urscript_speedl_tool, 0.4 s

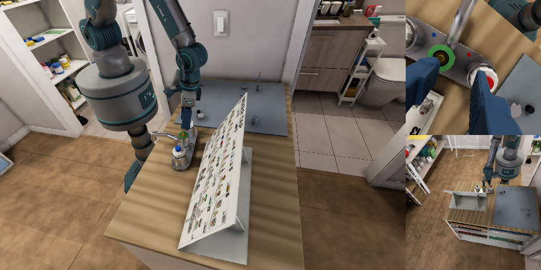R -109 485 597, -23 97 5, -8 -7 99, 42. Base. Camera 615, -6 70 71, 100 8 0

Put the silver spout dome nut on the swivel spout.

speedl(in_tool([-0.022, 0.054, 0.002, 0.15, -0.04, -0.65]), a=5)
rq_move(137)
set_base([0.000, 0.000, 0.000])
